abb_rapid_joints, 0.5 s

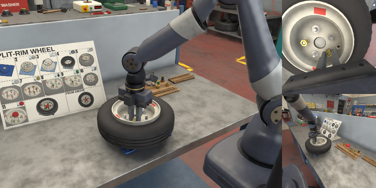R joints -40 36 92 0 52 106, 394 282 85, 0 0 -100, -92 -40 0, 18. Torso joints 530. Base. Camera -202 661 573, 73 -49 -48, -55 -83 2
MoveAbsJ [-40.0,35.7,92.0,0.3,52.3,106.2], vmax, fine, tool0;
g_MoveTo 18.3;
Set_torso [530.0];
Set_base [0.0,0.0,0.0];

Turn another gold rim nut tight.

MoveAbsJ [-40.0,35.7,92.0,0.3,52.4,106.8], vmax, fine, tool0;
g_MoveTo 33.6;
